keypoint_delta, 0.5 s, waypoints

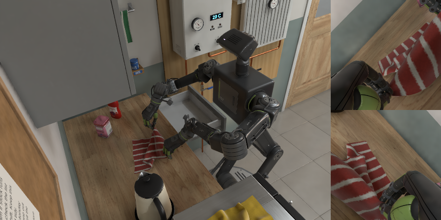R -163 987 1095, 5 100 3, -78 6 -62, 0, tips 16 46 122, 21 59 126, 4 54 124, -13 51 122, -27 53 110. L -69 1027 914, -13 99 -2, 98 14 15, 0, tips 14 -49 120, 20 -55 125, 4 -51 124, -13 -48 122, -28 -51 109. Base. Camera 2002, -6 62 78, 100 9 0

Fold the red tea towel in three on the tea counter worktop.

R485535491507499505507501505t502517492i500485495m500496498r500500500l500500500 L502512499506501501506502500t504487494i499514494m500502499r500500500l500500500 B500500500
